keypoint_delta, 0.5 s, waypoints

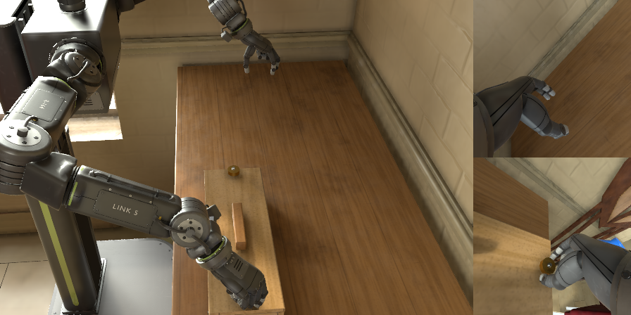R 15 782 569, 0 100 1, 92 0 -38, 19, tips 13 18 104, 12 62 105, 6 37 58, -9 34 53, -18 34 48. L 65 701 1289, 0 100 0, -100 0 5, 60, tips 12 -3 104, 20 -75 106, 6 -76 105, -8 -34 55, -18 -33 50. Base. Camera 893, 0 62 78, 100 0 0

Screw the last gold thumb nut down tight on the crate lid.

R500500499516500495484500508t487513500i515487500m500500500r500500499l500500500 L500500500496500500505500499i500500500m500500500r500500500l500500500 B500500500
